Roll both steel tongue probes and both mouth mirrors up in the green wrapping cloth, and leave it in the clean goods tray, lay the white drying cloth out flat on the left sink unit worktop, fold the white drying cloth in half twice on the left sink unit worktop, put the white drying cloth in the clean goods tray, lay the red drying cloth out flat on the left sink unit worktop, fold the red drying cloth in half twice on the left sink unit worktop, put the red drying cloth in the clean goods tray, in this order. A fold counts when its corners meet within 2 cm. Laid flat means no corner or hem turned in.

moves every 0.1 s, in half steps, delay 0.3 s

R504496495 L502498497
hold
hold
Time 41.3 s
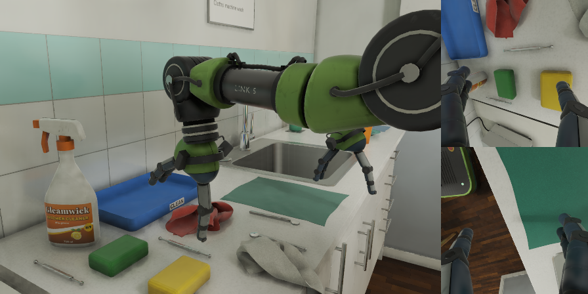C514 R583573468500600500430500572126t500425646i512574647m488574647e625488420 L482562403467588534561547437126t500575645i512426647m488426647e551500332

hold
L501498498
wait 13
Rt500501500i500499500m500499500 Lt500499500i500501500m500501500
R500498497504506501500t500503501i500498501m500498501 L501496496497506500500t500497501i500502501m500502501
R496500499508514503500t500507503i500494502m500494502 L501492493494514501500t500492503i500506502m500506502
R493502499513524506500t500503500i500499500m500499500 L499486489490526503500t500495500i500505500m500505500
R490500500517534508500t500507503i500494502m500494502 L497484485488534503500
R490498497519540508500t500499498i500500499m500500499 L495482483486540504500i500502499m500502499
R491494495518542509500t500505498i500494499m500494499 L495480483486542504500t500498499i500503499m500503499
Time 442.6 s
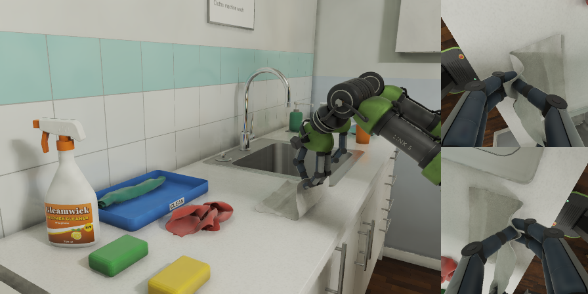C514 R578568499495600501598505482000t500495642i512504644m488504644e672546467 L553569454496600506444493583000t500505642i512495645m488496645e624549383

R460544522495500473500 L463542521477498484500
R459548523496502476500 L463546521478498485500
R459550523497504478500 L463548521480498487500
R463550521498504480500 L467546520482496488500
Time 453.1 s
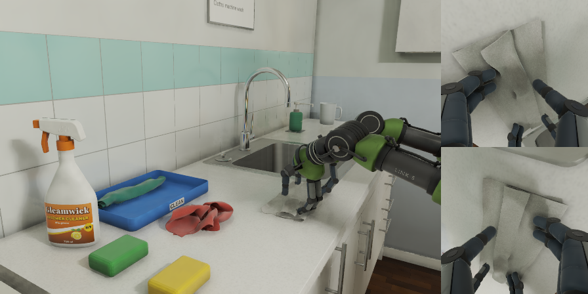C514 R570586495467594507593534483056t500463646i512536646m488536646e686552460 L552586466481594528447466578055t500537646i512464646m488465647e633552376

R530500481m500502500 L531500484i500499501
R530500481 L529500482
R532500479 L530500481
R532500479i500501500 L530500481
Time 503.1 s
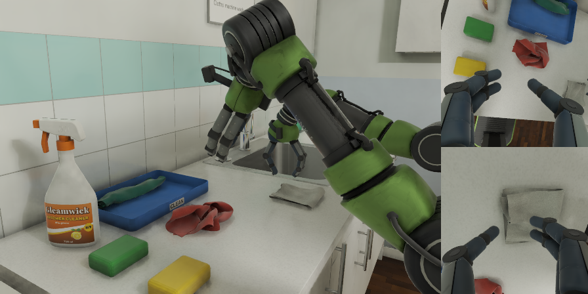C514 R551573496503600498589496454046t500468645i512531647m488531646e629545434 L504535407469588534542481588040t500529646i512472646m488472647e567547335

hold
hold
hold
hold
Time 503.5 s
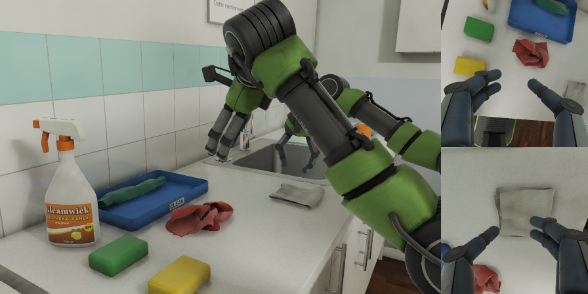C514 R556569493492600504589509454046t500468645i512531647m488531646e635549429 L504535407468588534542481588040t500529646i512472646m488472647e567546335

R511504493503500505500
R517510488507502511500
R527518478511504519500
R535524472513504526500
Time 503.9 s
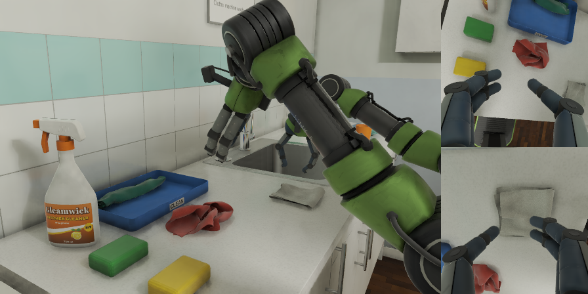C514 R556569493492600504589509454046t500468645i512531647m488531646e635549428 L504535407468588534542481588040t500529646i512472646m488472647e567547335

R542530467515504530500
R543530468515506530500
R538526471513506526500
R529520477511504521500
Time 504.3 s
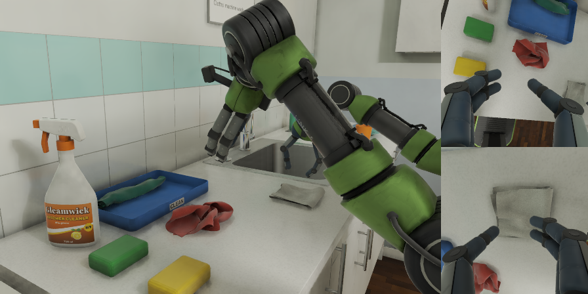C514 R560572490482598510586521454046t500468645i512531647m488531646e646553419 L504535407469588534542481588040t500529646i512472646m488472647e567547335

R518512484
hold
hold
hold
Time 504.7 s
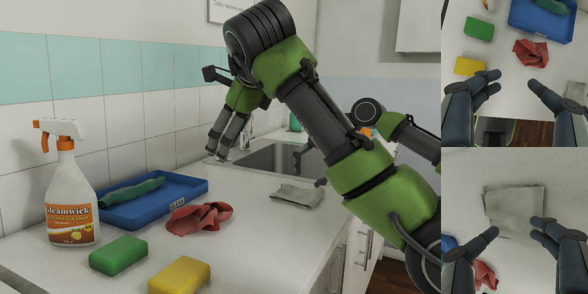C514 R565577486469593518581536454046t500468645i512531647m488531646e657555409 L504535407468588534542481588040t500529646i512472646m488472647e567546335

hold
hold
R505502497497500495500t500491500i500508500m500509500
R512504494494500488500t500496500i500504500m500504500
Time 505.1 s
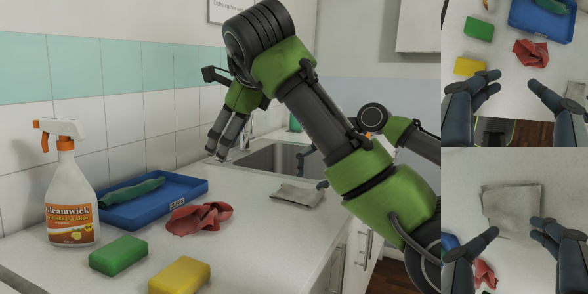C514 R566577485468593519580537454046t500468645i512531647m488531646e658555408 L504535407468588534542481588040t500529646i512472646m488472647e567546335

R517508491489498479500t500489500i500512500m500512500
R521510489485496470500t500497500i500504500m500503500
R526514487483494466500t500490500i500511500m500511500
R528514487480494464500t500497500i500503500m500503500
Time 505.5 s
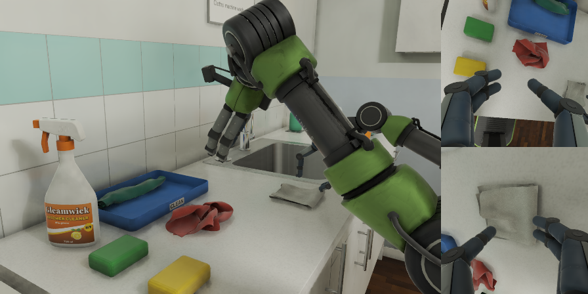C514 R567578484473595516582532453058t500462646i512537647m488537647e656555409 L504535407468588534542481588040t500529646i512472646m488472647e567546335

R530514485480496464500t500489500i500511500m500511500
R528514487482496465500t500484500i500516500m500516500
R526518487485496470500t500484500i500516500m500516500
R521520489491498480500
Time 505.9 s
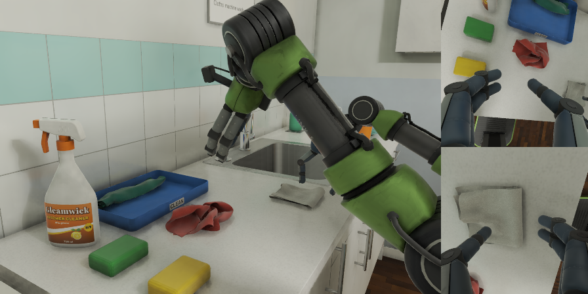C514 R572581482491599505588511453073t500454646i512545647m488545647e651555414 L504535407468588534542481588040t500529646i512472646m488472647e567546335

R516522490494498488500
R513522493
R509518495498500496500
R505516497
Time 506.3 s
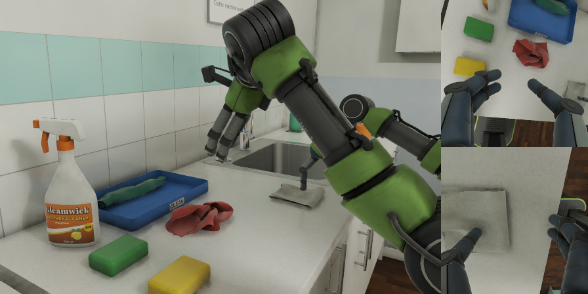C514 R575584480504600498589496455104t500439646i512560647m488560647e649554417 L504535407468588534542481588040t500529646i512472646m488472647e567546335

hold
R502508497
R507504495
R512502491
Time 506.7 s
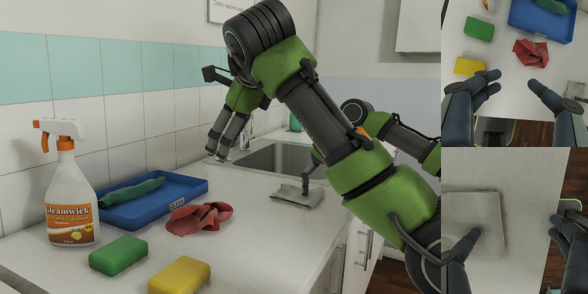C514 R576587480506600497589494455105t500439646i512560647m488560647e649554416 L504535407468588534542481588040t500529646i512472646m488472647e567547335

R520500488
R526500483
R532500479500500503500
R535502479502500504500t500503500i500497500m500497500
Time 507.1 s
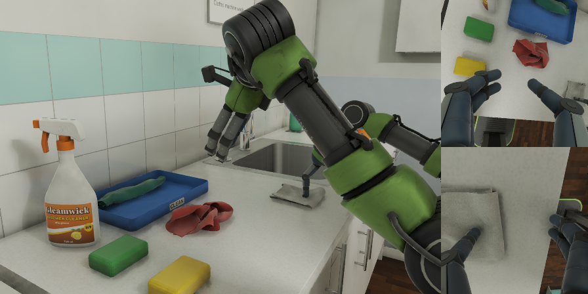C514 R578587479506600497589494455105t500438646i512560647m488560647e650554415 L504535407468588534542481588040t500529646i512472646m488472647e567546335

R533506478505502509500i500498500m500498500
R531510476508504516500i500498500m500497500
R527512478511506521500t500505500i500496500m500495500
R523514480515506527500t500509500i500491500m500491500
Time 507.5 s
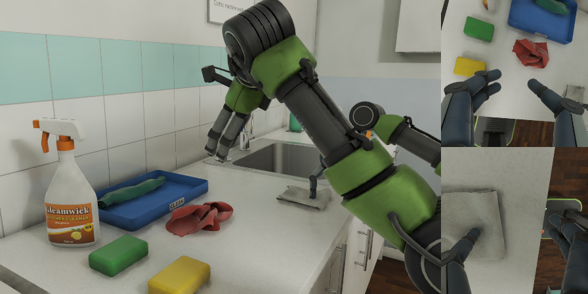C514 R582588476503600499589496454102t500439645i512559647m488559647e656555410 L504535407468588534542481588040t500529646i512472646m488472647e567546335

R521514483516506528500t500503500i500499500m500499500
R517512485515506527500t500507500i500496500m500496500
R513510487514506524500t500506500i500494500m500495500
R510506490511506521500i500496500m500497500
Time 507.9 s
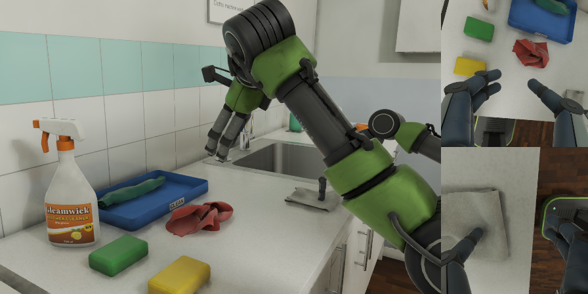C514 R586590473490599506587512452091t500445645i512553647m488552647e666555400 L504535407468588534542481588040t500529646i512472646m488472647e567546335

R508504493t500504500i500497500m500497500
Rt500503500i500497500m500497500
Rt500505500i500495500m500495500
Rm500495500
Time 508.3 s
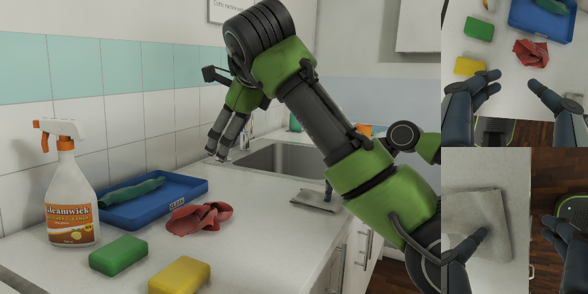C514 R587591471478597513583525450082t500450645i512550647m488550647e672554393 L504535407468588534542481588040t500529646i512472646m488472647e567546335

Rt500501500i500499500m500499500
Rt500505500i500497500m500497500
Rt500501500i500500499m500499500
R502500497502502501500t500505500i500497500m500497500
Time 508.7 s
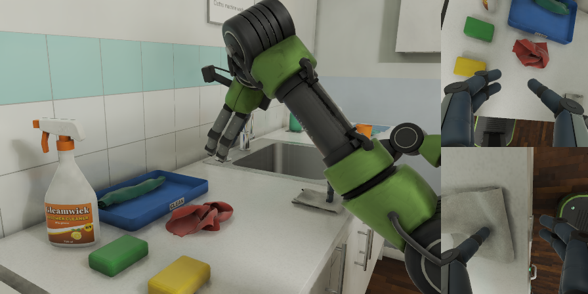C514 R587592471477596514583526450075t500454645i512545647m488545647e673554392 L504535407468588534542481588040t500529646i512472646m488472647e567546335

R505500494502504504500t500501500i500499500m500499500
R506500492503506505500t500505500i500497500m500497500
R509500492503506505500i500497500m500497500
R509498492503506505500t500505500i500495500m500495500
R510498490505506507500t500505500i500495500m500495500
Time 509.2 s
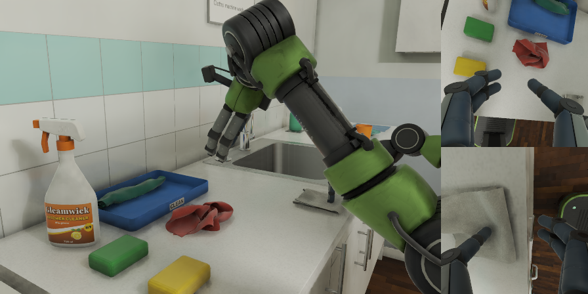C514 R588592471476596515581528449070t500456645i512543647m488543647e674553391 L504535407468588534542481588040t500529646i512472646m488472647e567546335

R509500492505506507500t500505500i500494500m500494500
R510500490507506508500t500505500i500495500m500495500
R509498492505504509500t500505500i500489500m500490500
R511498493505502509500t500505500i500495500m500495500
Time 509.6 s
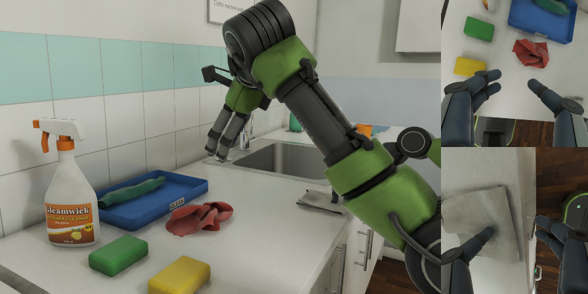C514 R589592469474595518579532447059t500462645i512538646m488538647e677552388 L504535407468588534542481588040t500529646i512472646m488472647e567546335

R509498495505502509500t500511500i500489500m500489500
R509498495507500511500t500504500i500499500m500498500
R509498495507500511500t500502500i500497500m500497500
R509498495507500511500t500505500i500495500m500495500
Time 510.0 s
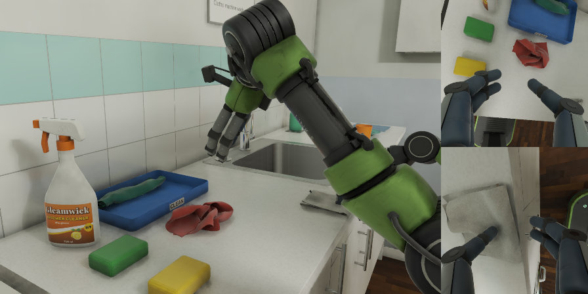C514 R590591469469593522576537447045t500468645i512530647m488530647e680551385 L504535407468588534542481588040t500529646i512472646m488472647e567546335

R509498495507500508500t500505500i500495500
Ri500495500m500495500
Rt500505500i500495500m500495500
Rt500503499i500498499m500498499
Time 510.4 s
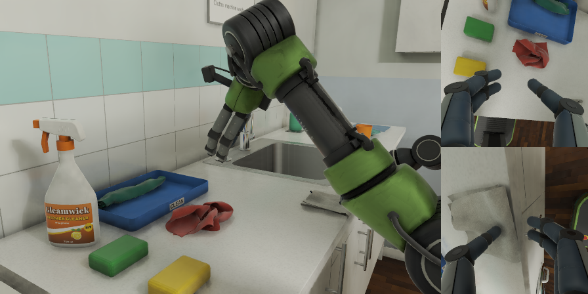C514 R591591468464590525574544448034t500474645i512525647m488525647e683550381 L504535407468588534542481588040t500529646i512472646m488472647e567546335

Rt500506499i500495499m500495499
Rt500501500i500499500m500499500
Rt500504499i500497499m500496499
Rt500499500i500501500m500501500
R501496498t500503500i500498500m500498500
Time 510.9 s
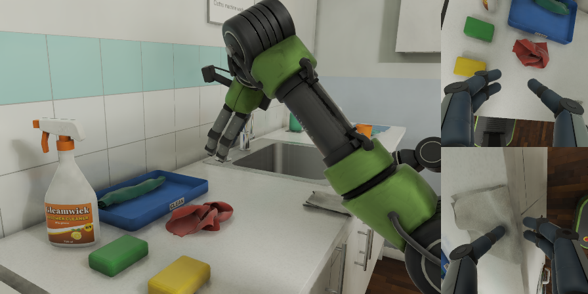C514 R592591468464589526573545449022t500479645i512519646m488519646e683549380 L504535407468588534542481588040t500529646i512472646m488472647e567546335

R501490498t500499501i500501501m500502501
R500488500500500503500t500491501i500508501m500508501
R499492502503500505500
R496496502502500504500i500508500m500508500
R492502504498500499500t500495500i500506500m500507500
R492506504497500495500
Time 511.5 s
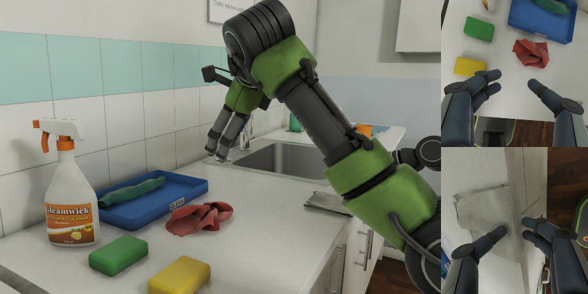C514 R591590468463589526573545449029t500476646i512522647m488522647e683549380 L504535407468588534542481588040t500529646i512472646m488472647e567546335

R496510502495500493500m500503500
R499512502497500495500
R501512498497500495500i500501500
R501508498
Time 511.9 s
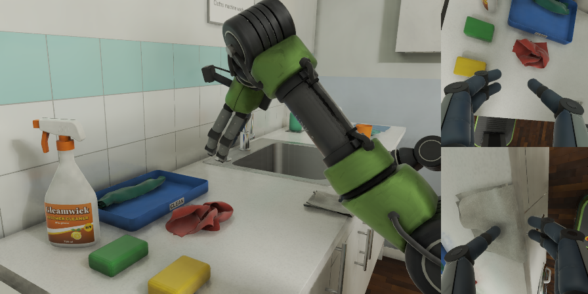C514 R590590468464590526573545449043t500469646i512529647m488530647e682550382 L504535407468588534542481588040t500529646i512472646m488472647e567546335

hold
Rt500503500i500498500m500498500
R504502498500500500500t500507498i500496499m500495499
Rt500505500i500495500m500495500
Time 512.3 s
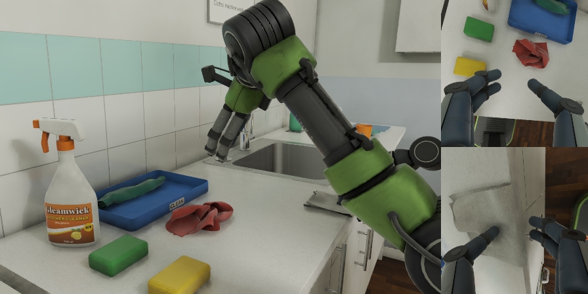C514 R590592468466591524574542448045t500468646i512530647m488530647e682550383 L504535407468588534542481588040t500529646i512472646m488472647e567546335

R507500498502500501500t500504499i500498499m500497499
R508500496t500499500i500498500m500498500
R508500496t500502500
R508498496t500505499i500497500m500497500
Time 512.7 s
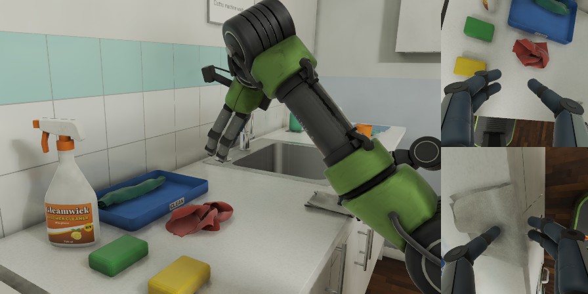C514 R590592468465591524574542448039t500471645i512527646m488526646e682550383 L504535407468588534542481588040t500529646i512472646m488472647e567546335

R505496497500500503500t500504500i500496500m500496500
Rt500504500m500496500
R504498498t500504501i500496501m500496501
Rm500498500
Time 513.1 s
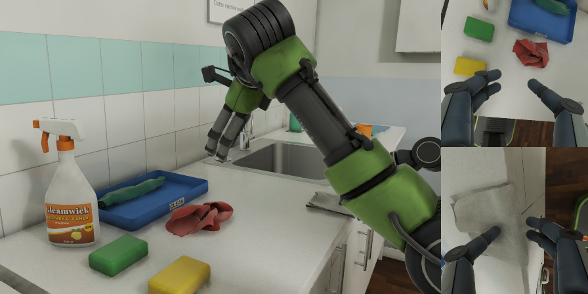C514 R591592468465590525574543448035t500472645i512525646m488524646e683550381 L504535407468588534542481588040t500529646i512472646m488472647e567546335

Rt500505500
Rt500503499i500498499m500497499
Rt500507498i500495499m500494499
Rt500510497i500493498m500492498
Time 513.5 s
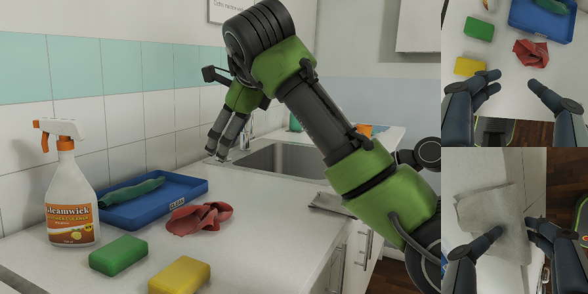C514 R591591468464590525574544448028t500475646i512520647m488520646e683550381 L504535407468588534542481588040t500529646i512472646m488472647e567546335

hold
Rt500506498
Rt500503500i500499500m500499501
Rt500500501i500501501m500501501
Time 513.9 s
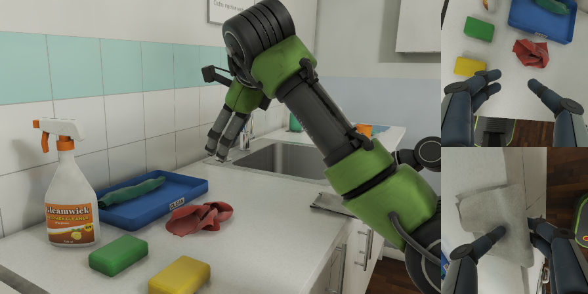C514 R591591468464590525573544448016t500481644i512515645m488514645e683550381 L504535407468588534542481588040t500529646i512472646m488472647e567546335

R501502498i500502501m500502501
R501496498502500501500
R500490500
R500484500500500500500t500501500i500499500m500499500
R500478500498500499500t500503499i500498499m500498499
R501478498t500506498i500495499m500495499
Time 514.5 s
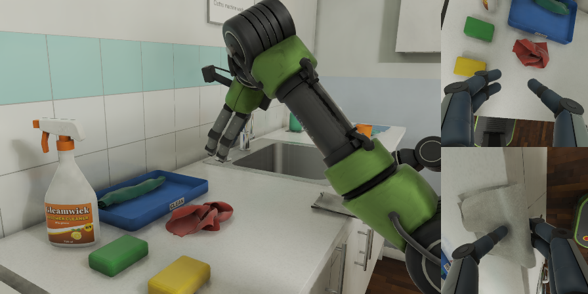C514 R591591468463590526573545449016t500482645i512515646m488514646e683549381 L504535407468588534542481588040t500529646i512472646m488472647e567546335

R501478498498500496500t500504499i500497499m500497499
R501484498496500492500t500500501i500499501m500499501
R500486500493500489500t500500503i500499502m500499502
Rt500501502
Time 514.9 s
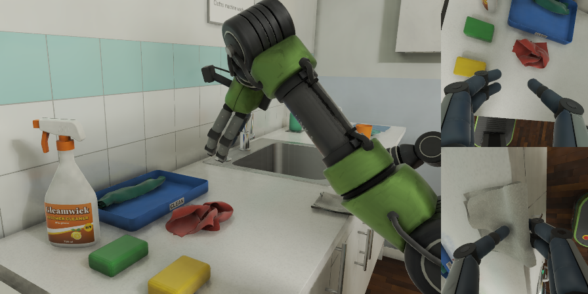C514 R591588468464590525574543448008t500486643i512512645m488511645e683550381 L504535407468588534542481588040t500529646i512472646m488472647e567546335

R499494502495500493500t500503501i500496501m500497501
Rt500505500i500495500m500495500
Rt500505500i500494500m500494500
Rt500505500i500494500m500494500
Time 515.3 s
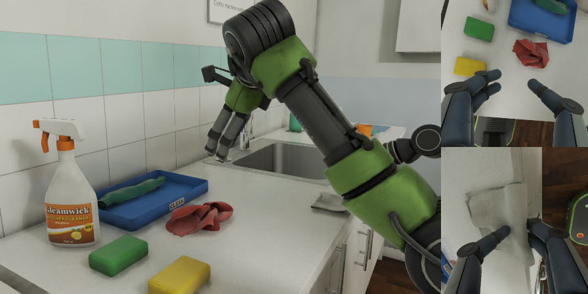C514 R591586468469592522576538447007t500487646i512511647m488511647e681551384 L504535407468588534542481588040t500529646i512472646m488472647e567546335

Rt500506500i500494500m500494500
Rt500507499i500493499m500493499
Rt500504498i500496498m500497498
Rt500508497i500493497m500493497
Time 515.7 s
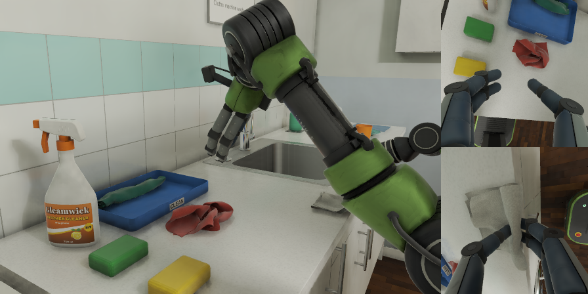C514 R591586468469593521576537447000t500490647i512506648m488506648e680551384 L504535407468588534542481588040t500529646i512472646m488472647e567546335

Rt500512495i500490496m500490496
Rt500513494i500489495m500489495
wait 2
Rm500490496
R503498500t500513494i500489495m500489495
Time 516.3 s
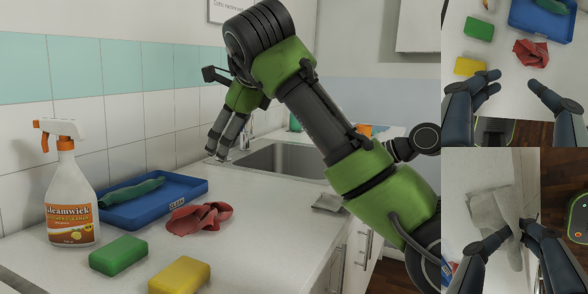C514 R591586468469593521576537447000t500491646i512505648m488505648e680551384 L504535407468588534542481588040t500529646i512472646m488472647e567546335

R499494502t500516492i500487494m500487494
R496488502500498500500t500517492
R491480505498496499500i500486494
R487474510500494497500
R483468512500494497500
R483466512500492497500
R480464512497492498500
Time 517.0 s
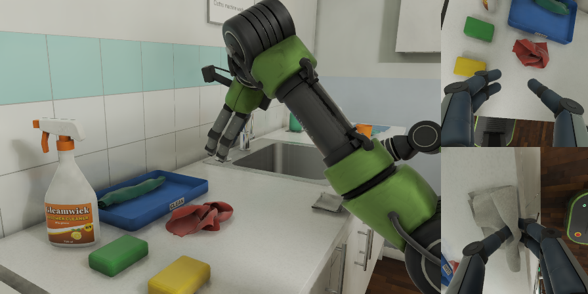C514 R590584469470593521577537448000t500491646i512505648m488505648e679552386 L504535407468588534542481588040t500529646i512472646m488472647e567546335

R479462514497492498500
R478460515497492495500
R475460516497492495500
R474458517497492495500
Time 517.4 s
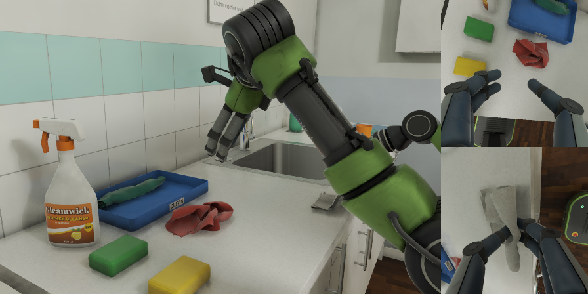C514 R587579471470594519580535451000t500491646i512505648m488505648e674553391 L504535407468588534542481588040t500529646i512472646m488472647e567546335

R471458518497492495500
R471458518497492495500
R471458518497492495500
R471458518497492495500
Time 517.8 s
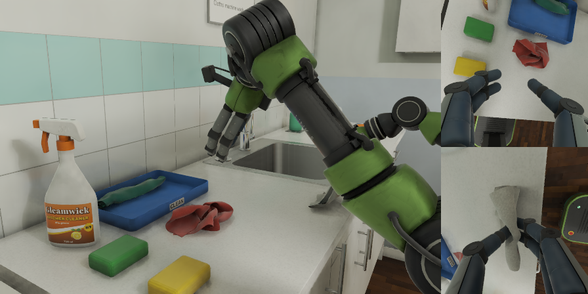C514 R583572474472595516583532454000t500491646i512505648m488505648e667555398 L504535407468588534542481588040t500529646i512472646m488472647e567546335

R472456519498492493500
R475462516
R480468512498496496500
R488480506
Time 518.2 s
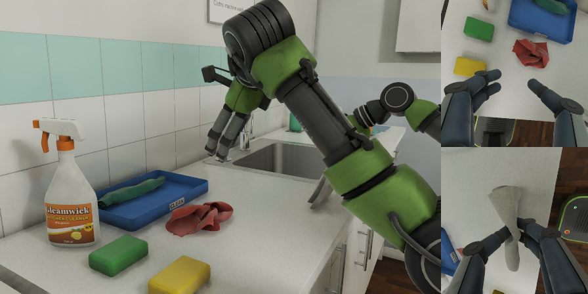C514 R578566477475596512586528457000t500491646i512505648m488505648e659556407 L504535407468588534542481588040t500529646i512472646m488472647e567546335

R495488503
R500494500500498500500
hold
hold
